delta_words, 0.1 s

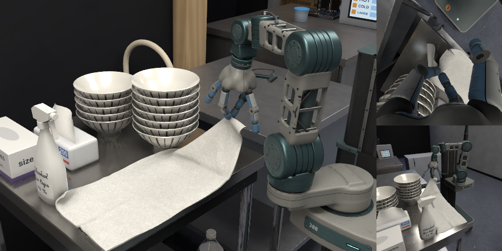R 134 570 1287, -11 99 12, -73 0 -68, 0, tips 0 -9 158, 97 0 156, 0 10 157, -97 0 156. Camera 1583, 0 43 90, 100 -1 0

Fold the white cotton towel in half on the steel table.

R left 29 up 29 near 36 tipaway 1 cw 1 tipleft 2t500529478i500500500m500460466r500500500
